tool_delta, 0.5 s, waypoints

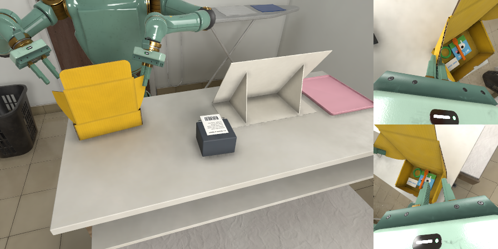R -466 385 751, 57 77 -30, -56 10 -82, 30. L -166 441 816, -26 87 -42, -92 -9 38, 2. Base. Camera 1400, 0 62 79, 100 1 0

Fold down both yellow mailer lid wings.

R504537528506498490500 L500500500500499500498 B500500500
